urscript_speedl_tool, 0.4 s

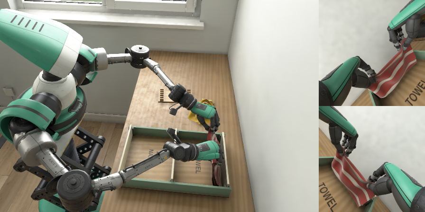R 215 827 639, 41 90 13, 86 -43 29, 0, tips 16 37 125, 22 51 126, 6 52 127, -13 47 121, -28 49 109. L 230 827 787, 38 91 -19, -81 43 41, 0, tips 16 -38 125, 22 -52 126, 9 -52 126, -13 -47 121, -28 -49 110. Base. Camera 975, 0 66 75, 100 0 0

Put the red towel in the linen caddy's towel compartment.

speedl(in_tool([0.022, -0.054, 0.016, 0.08, 0.00, 0.00]), a=5) # right
rq_move(255) # right
set_thumb([0.000, 0.000, 0.000]) # right
set_index([0.000, 0.000, 0.000]) # right
set_middle([0.000, 0.000, 0.000]) # right
set_ring([0.000, 0.000, 0.000]) # right
set_little([0.000, 0.000, 0.000]) # right
speedl(in_tool([0.018, 0.057, 0.014, -0.07, 0.00, -0.01]), a=5) # left
rq_move(255) # left
set_thumb([0.000, 0.000, 0.000]) # left
set_index([0.000, 0.000, 0.000]) # left
set_middle([0.000, 0.000, 0.000]) # left
set_ring([0.000, 0.000, 0.000]) # left
set_little([0.000, 0.000, 0.000]) # left
set_base([0.000, 0.000, 0.000])
